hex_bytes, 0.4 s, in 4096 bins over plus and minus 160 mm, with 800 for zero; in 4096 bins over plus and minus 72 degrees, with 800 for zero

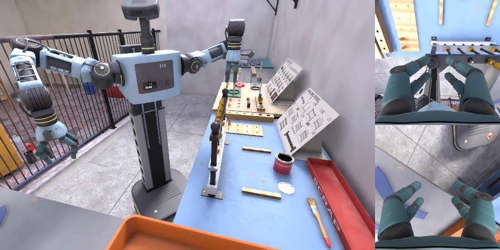R -468 396 531, 0 100 0, 93 0 37, 59, tips 19 -38 131, 19 37 131, -19 37 131, -19 -37 131. L 208 227 894, -2 100 -1, -26 -1 -97, 28, tips 18 22 131, 19 -22 131, -19 -23 131, -19 23 131. Base. Camera 618, -1 47 88, 100 3 0

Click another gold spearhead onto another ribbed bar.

7FC7FC803800800800784800800800800800800800800800800800800805720803800800800BE0800800800800800800800800800800800800800800800
